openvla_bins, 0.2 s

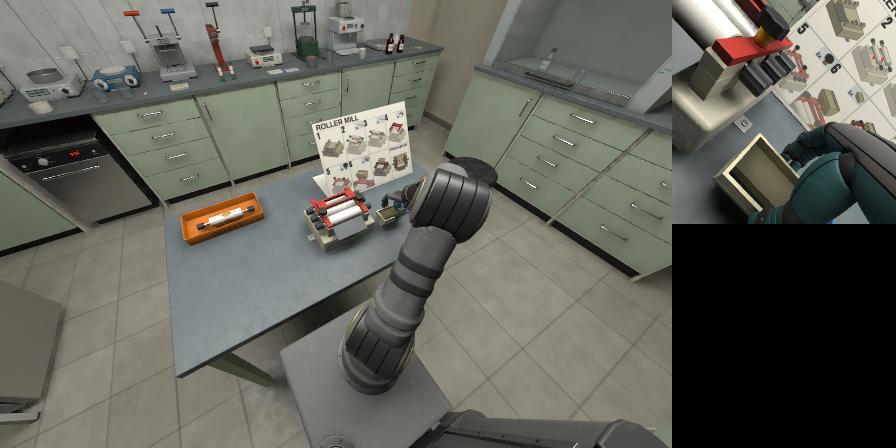R 196 -43 804, 0 65 76, -48 -67 57, 49, tips 13 8 105, 18 69 105, 3 69 105. Base. Head -29 50. Camera 643, 0 -65 -76

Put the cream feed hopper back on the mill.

128 111 109 128 128 128 107 128 128 128 128 128 128 128 128 128 128 128 128 128 128
